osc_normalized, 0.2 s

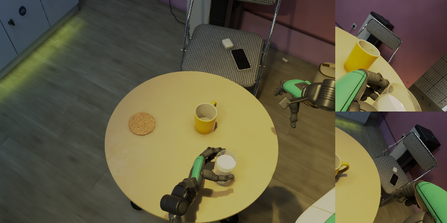R 578 -47 1034, 0 0 -100, 100 0 0, 96, tips 15 -12 123, 21 106 124, 4 106 125, -13 107 122, -28 104 102. L 503 143 888, 0 -96 -26, -100 0 0, 73, tips 15 -4 124, 21 -91 125, 4 -92 125, -12 -93 122, -28 -97 106. Camera 53 420 1928, 55 -11 -83, -22 -98 -1

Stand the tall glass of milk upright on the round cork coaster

[0.000, 0.000, 0.000, 0.000, 0.000, 0.000, -1.00, 0.000, 0.000, 0.000, 0.000, 0.000, 0.000, 0.000, 0.000, 0.000, 0.000, 0.000, 0.000, 0.000, 0.000, 0.000, 0.000, 0.000, 0.000, 0.000, 0.000, 0.000, -0.33, 0.000, -0.019, 0.000, 0.000, 0.018, 0.000, 0.000, 0.017, 0.000, 0.000, 0.018, 0.000, 0.000, 0.000, 0.000]
